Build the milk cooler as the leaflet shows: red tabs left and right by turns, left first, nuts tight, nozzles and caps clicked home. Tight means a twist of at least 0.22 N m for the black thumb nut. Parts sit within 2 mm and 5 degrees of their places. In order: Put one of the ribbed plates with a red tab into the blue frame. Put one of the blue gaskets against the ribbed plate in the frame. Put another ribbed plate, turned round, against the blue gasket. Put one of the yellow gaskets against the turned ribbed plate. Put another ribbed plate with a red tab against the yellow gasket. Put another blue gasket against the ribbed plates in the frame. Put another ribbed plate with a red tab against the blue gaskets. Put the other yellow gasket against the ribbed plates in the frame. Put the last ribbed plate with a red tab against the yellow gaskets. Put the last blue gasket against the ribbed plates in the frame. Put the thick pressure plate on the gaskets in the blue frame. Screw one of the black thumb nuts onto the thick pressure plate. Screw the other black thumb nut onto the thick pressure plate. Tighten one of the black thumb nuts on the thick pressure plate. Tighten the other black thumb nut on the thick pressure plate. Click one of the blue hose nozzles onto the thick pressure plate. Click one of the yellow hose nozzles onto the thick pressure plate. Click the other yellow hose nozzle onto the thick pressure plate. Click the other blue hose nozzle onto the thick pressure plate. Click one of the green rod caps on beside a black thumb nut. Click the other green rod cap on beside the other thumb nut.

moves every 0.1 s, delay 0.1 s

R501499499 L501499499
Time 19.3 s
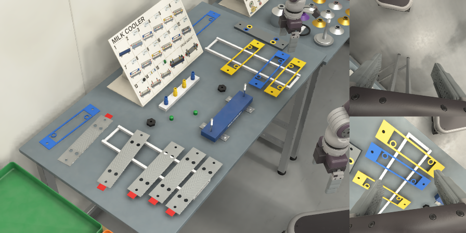C546 R608817647500600500516501401094e633703617 L606799470501600500516500401094e649688478

B503498499
B509494497
B518488493
B527481489
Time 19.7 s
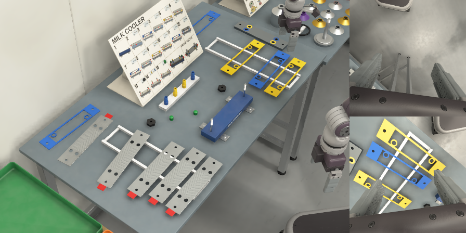C546 R607817649499600501515501401094e631703618 L604799471501600500515500401094e647688479

L496501502 B535475487
B541471485
B547467482
B551464480
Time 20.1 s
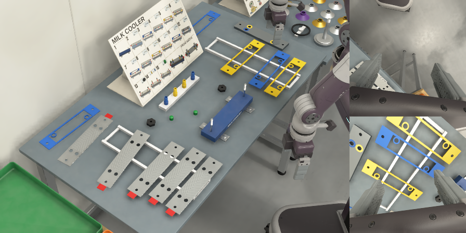C546 R593817661500600500511501401094e618703628 L583799484501600500511500401094e629688489

B553462479
B554462479
B553463480
B551464481
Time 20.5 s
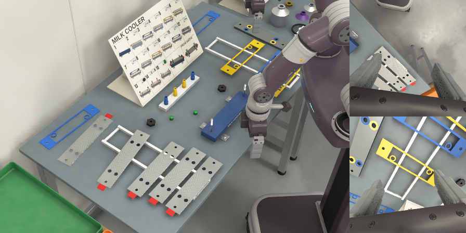C546 R576817680500600500504500400094e599703644 L554799504501600500505500400094e601688505

B547466482
B542471484
B536475486
B528481489
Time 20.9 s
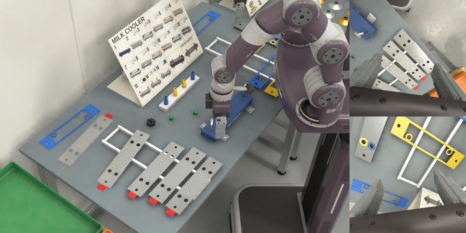C546 R562818696500600500499500400094e583703660 L531799522501600499499499400094e577688521

B519487492
B510493496
hold
hold
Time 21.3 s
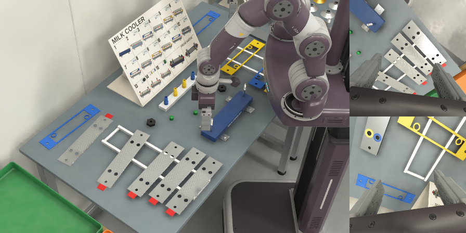C546 R557818702500600500497500400094e577702667 L523800528501600499497499400094e567688528

hold
hold
hold
hold
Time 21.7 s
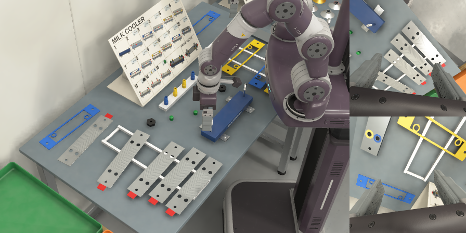C546 R558817702500600500497500400094e576703668 L523799528501600500498500400094e567688528

hold
hold
hold
R501503499e500505500 L501504499e500505500
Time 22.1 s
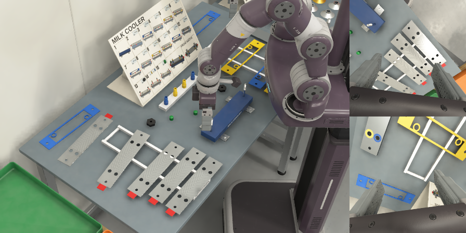C546 R558817702500600500497500400094e576703668 L523799528501600500498500400094e567688528

R500511499e500512500 L500512499e500512500
R500519499e500519501 L500519499e499519500
R501524499e499523502 L501524499e497522500
R501525499e499524503 L501525499e497523500
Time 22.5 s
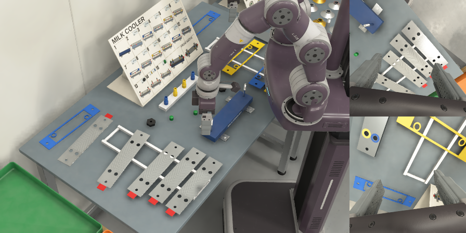C546 R558824702500600500497500400094e576708668 L523806528501600500498500400094e566693528

R501522499e500522501 L501522499e499522500
R501519499e500521499 L501520499e501521500
R501518500e500520499 L501520499e501521500
R501518499e501520499 L501519499e501520500
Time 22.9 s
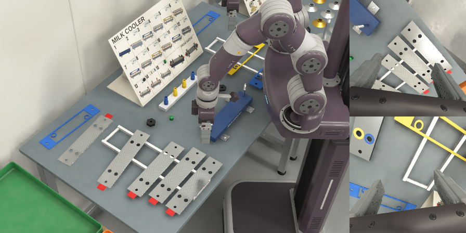C546 R558834702500600500497500400094e576718669 L523816528501600500498500400094e565703528

R501514499e502517497 L501514499e504518500
R500506499e501509497 L501506499e505510500
hold
R501499499
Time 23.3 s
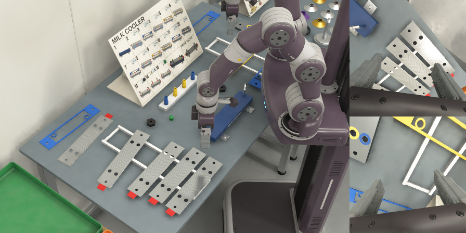C546 R558839702500600500497500400094e576724668 L523821528501600500498500400094e567710528

hold
hold
L496508497500493500500
L490518494500485500470
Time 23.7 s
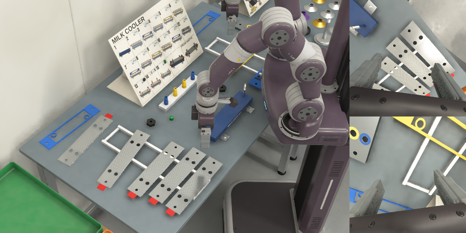C546 R558839702500600500497500400094e576724668 L523821528501600500499500400094e567710528

L484528491500476500500
L479536490500469500500
L475542488500464501500
L474544487500462501500
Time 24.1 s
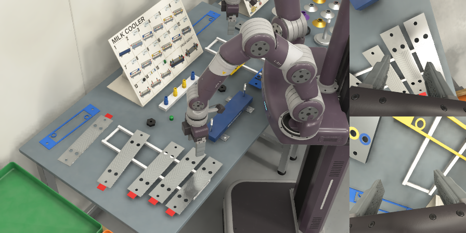C546 R558839702500600500497500400094e576724668 L515835525502600500538499407064e554717527

L477541488500465501500
L480536490500471501500
L487528494500481501500
L494519496499490501500
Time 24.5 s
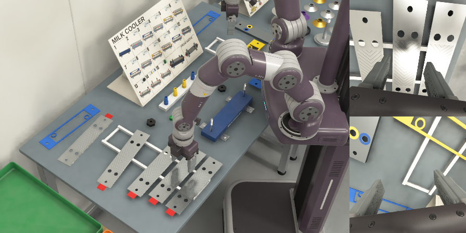C546 R557839702500600500497500400094e576724668 L505852520503600500576498435064e539733523

L499509498499496501500
L500502499500499501500
hold
hold
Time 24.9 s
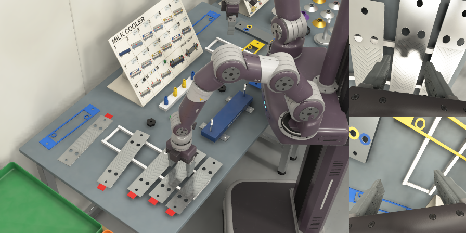C546 R558839702500600500497500400094e576724668 L504856520502600500580498440064e536737523

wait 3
L502499499
hold
L501499499
hold
hold
L500503500500500501500
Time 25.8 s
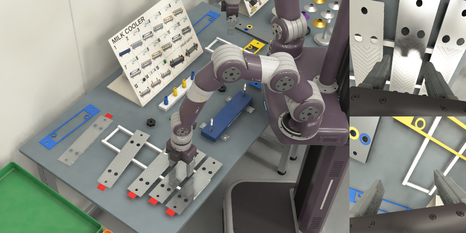C546 R558839702500600500497500400094e576724668 L504856519502600500580499439064e536737523

L500507501
L500507501
L500506500
hold
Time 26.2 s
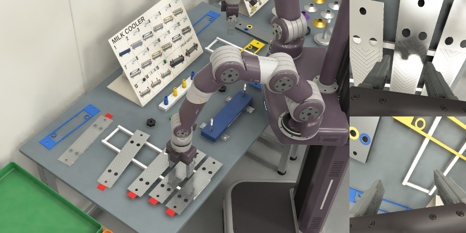C546 R558839702500600500497500400094e576724668 L504858520501600500580499439064e535739523

L501501499
hold
L501499499500499500497
hold
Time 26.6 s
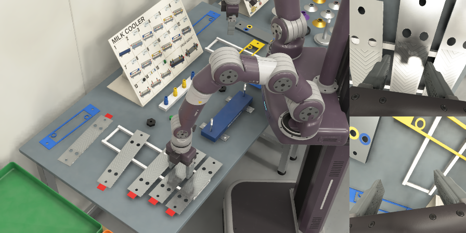C546 R558839702500600500497500400094e576724668 L504859520501600500580499439064e535739523

L501499500500500500497
hold
L501500499500500500497
hold
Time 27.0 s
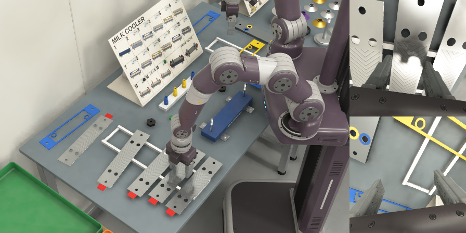C546 R558839702500600500497500400094e576724668 L504859520501600500580499440058e535739523

hold
hold
R495502507500493500500 L501489500500500500490
R487506516500484500460 L503478502
R479511527500475500460 L507467513
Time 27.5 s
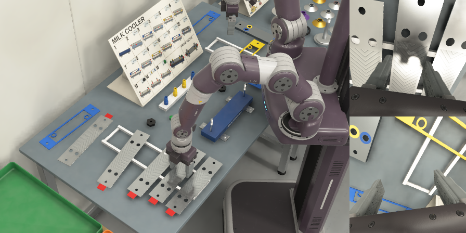C546 R557840703500600500501500400094e576725669 L504858520501600500580499440058e535738523

R473515536500468501460 L514461524
R469518541500463501460 L518459532
R468519542501461501469 L522462537501501500500
R470520538502464501500 L524473542
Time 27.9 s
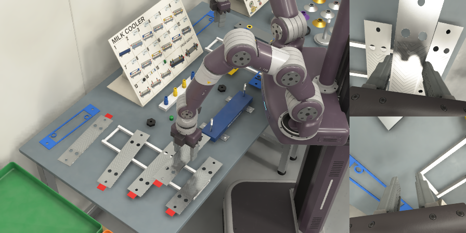C546 R545846718500600499545499411016e568737678 L509842529500600499580499440058e545725529

R475520531502470501500 L527484546
R485519518501482501500 L528492549
R494516507501493501500 L529496551
R499509502 L529499551
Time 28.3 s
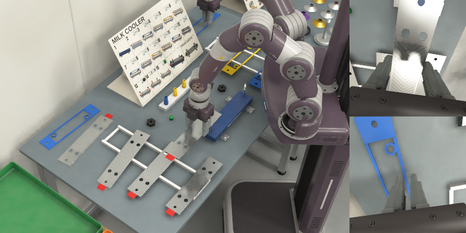C546 R535855731500600499579499438014e562754686 L519835549500600499580499440058e556718540

L529499550
L529499550
L530499551
L530499551
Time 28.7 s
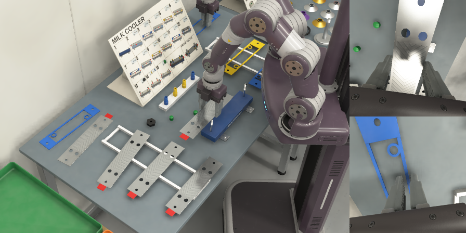C546 R534858732500600500579500439014e562756686 L531834571500600499580499440058e562717552

L529499550
L526498547
L524499541
L518499531
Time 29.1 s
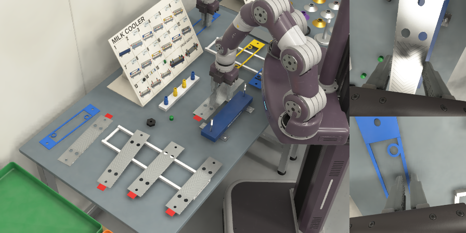C546 R534858732500600500579501439014e562756686 L543834593500600498580499440058e569719564

L512499519
L506498509
hold
hold
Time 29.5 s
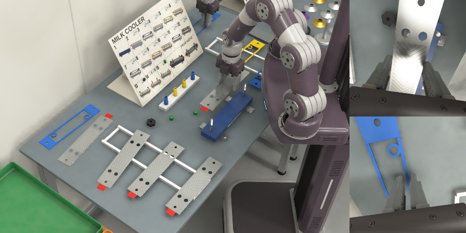C546 R534858732500600500579501439014e562756686 L548835602500600499580499439058e572721568

hold
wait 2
R502498498
R502497498
hold
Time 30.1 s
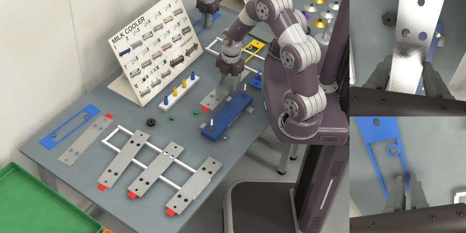C546 R534858732500600500579501439014e562756686 L548835603500600499580499439058e572721568

hold
hold
L503499489
L505500478
L507500473
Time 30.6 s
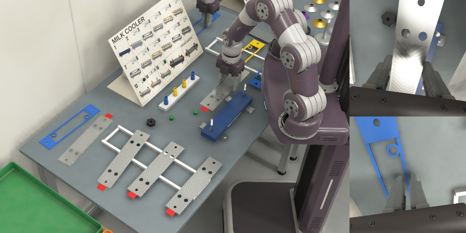C546 R534857732500600500579501439014e562755686 L548835601500600500580500439058e572720568

L507500473499500500500
L505501478
L503502484
L502506491
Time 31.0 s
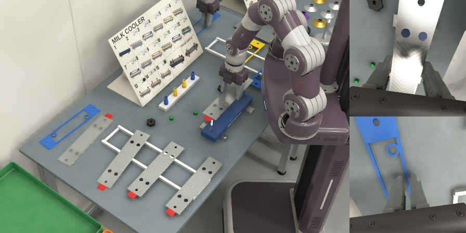C546 R534857731500600500579501439014e562755686 L551835590500600500580500439058e572718562

L502510496
L501515498
L501519498
L501519499
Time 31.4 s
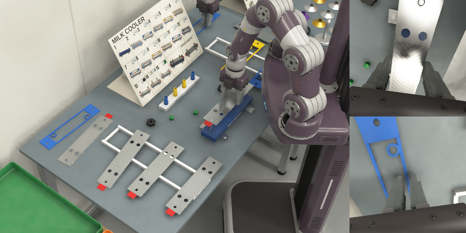C546 R534857732500600500579501439014e562755686 L551840588501600499580499439058e570720564

L501516499
L501509499
hold
hold
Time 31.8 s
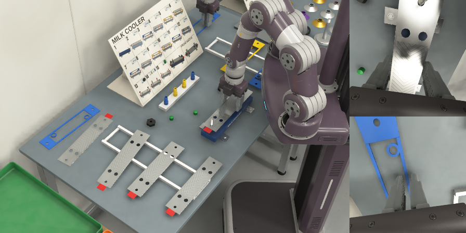C546 R534857732500600500579501439014e562755686 L551848588501600499580499439058e567725568

R501503499500499500500
R500507500
R500507500
R500506499
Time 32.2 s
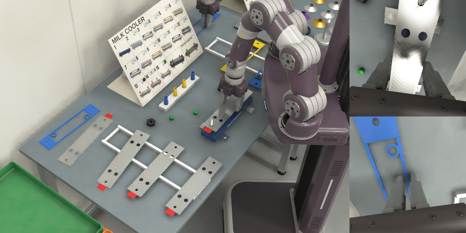C546 R534859732500600500580500440014e562757686 L551848588500600499580499439058e567725568

R501503499
hold
hold
R501500499500500500497
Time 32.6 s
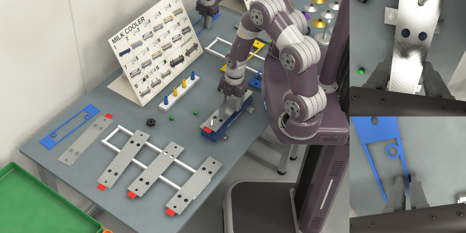C546 R534861732500600500580500440015e561758687 L551848588500600499580499439058e567725568

R501500499500500500496
hold
R501500499500500500497
hold
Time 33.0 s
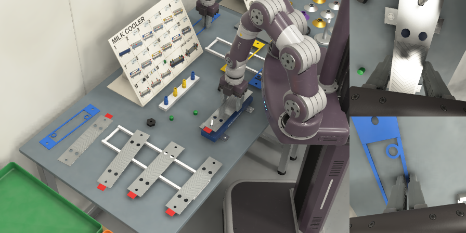C546 R534861732500600500580501440011e561758687 L551848588500600499580499439058e567725568

R501500499500500500497
hold
hold
R501500499500500500508
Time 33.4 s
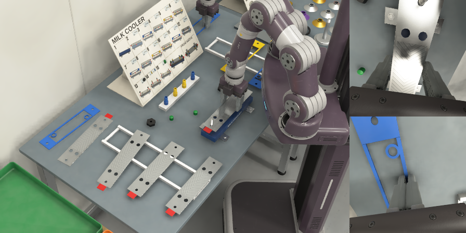C546 R534861732500600500580501440005e561758687 L551848588500600499580499439058e567725568

hold
hold
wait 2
R502490499500500500490 L501507499
R504480500 L501516499
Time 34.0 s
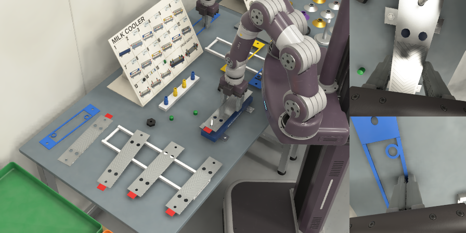C546 R534861732500600500580501440005e561758687 L551848588500600499580499439058e567725568

R515475503 L501516498
R530476506 L501511498
R543481507 L501504499
R551487506 L502501499500500500510
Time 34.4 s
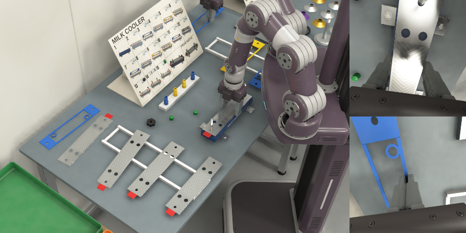C546 R540852734499600501580501440005e566750686 L551854588501600499580499439058e565730571

R553489500 L501499499500500500507
R550487491
R535484473 L500494498
R516483458 L501489498
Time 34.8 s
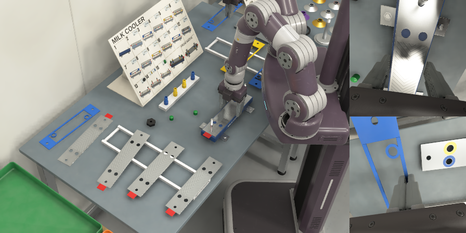C546 R562847734499600501580501440005e579741686 L551854588501600499580499439065e564730572

R496485451 L500488498
R482488451 L500491499
R477491456499501500500 L500495500
R477493463
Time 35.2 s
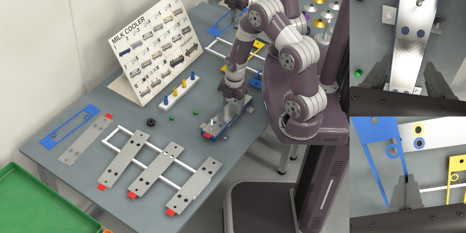C546 R563841715500600502580501440005e579729674 L551850588500600499580499439065e566727569

R482495473
R488497481
R494498490
hold
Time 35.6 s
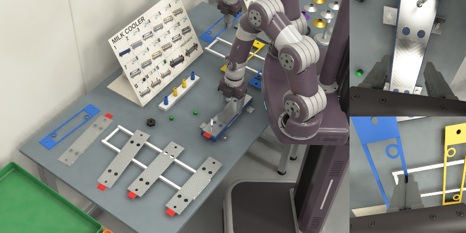C546 R555839703500600501579501439005e575725667 L551850588501600499580499439065e566727569

R500499499
hold
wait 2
R500499499
hold
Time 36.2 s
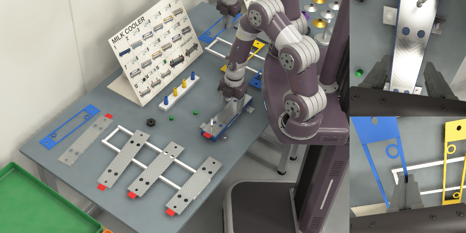C546 R554839702500600501579501439005e575725667 L551850588501600499580499439065e566727569

R500499499
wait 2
B498502495
B491506481
B483512463
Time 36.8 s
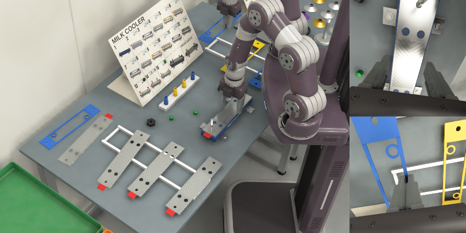C546 R556839702500600500578500438005e575725667 L552850588501600499579499438065e567727569

B477516450
B475518447
B477516452
B484511466
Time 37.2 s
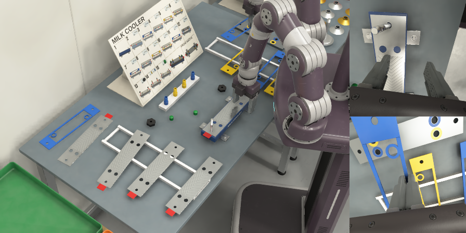C546 R586839701499600501569501427005e597725664 L565850589500600499569499428065e575727569

B493505484
hold
hold
hold
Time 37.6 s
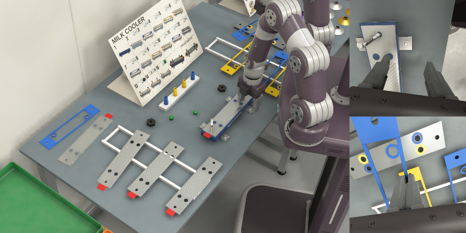C546 R593839701500600501565501424005e606725663 L568850590500600499566499425065e579727569

hold
hold
hold
hold
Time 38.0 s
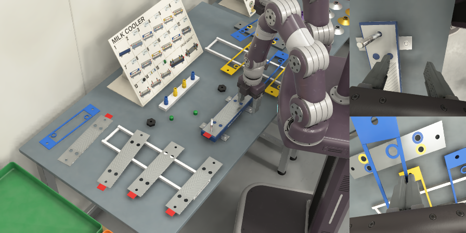C546 R593839701500600501565501424005e606725663 L568850590500600499566499425065e579727569

hold
R496498489 L492500493500499500500
R492497477500499500500 L483500485
R486496464500497500500 L472500476500498500500
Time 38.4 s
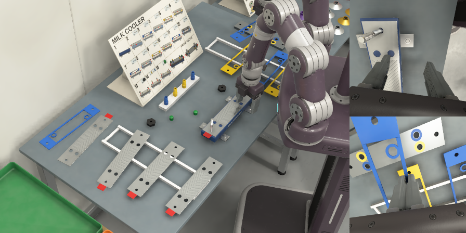C546 R592839698500600501566501424005e606725662 L565850588501600499566499425065e578727568

R482496453500497500500 L463501470500497500500
R480495447499497500500 L457501466500496501500
R479496445499497501500 L454501465500496501503
R479496445499497501500 L454501465500497501500
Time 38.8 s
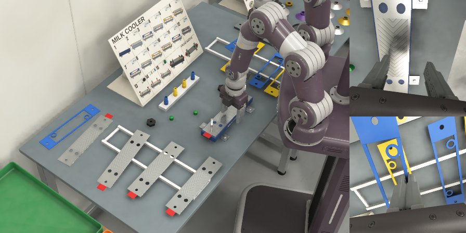C546 R584838678500600501569501427005e601720651 L549851575501600500570499428065e567727560

R479496444498497500500 L455501464499497501500
R479495444498496500500 L455501463499496501500
R479495444499496501500 L455501463499496501500
R479496444499497501500 L455501463499496501500
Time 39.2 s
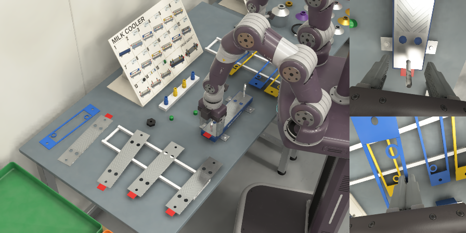C546 R574836654500600501572501431005e596716638 L529851560502600500574499432068e554729549

R479496444498497501500 L455501463499496501500
R479496444498497501500 L454501464499496501500
R479496444498497501500 L454502464499497501500
R479496444498496500500 L455502464499497501500
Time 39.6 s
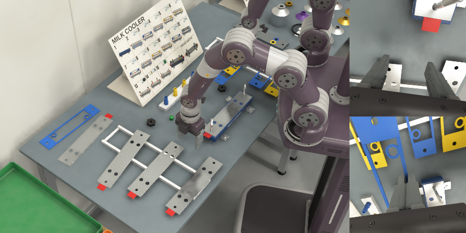C546 R565835630500600502575502434005e592714624 L509852545502600500577499437068e544734538

R479496445498496500500 L455501464499496501500
R480496448498497500500 L459502467499497501500
R482497454498498501500 L464503472500497501500
R487498466498498501500 L475506481
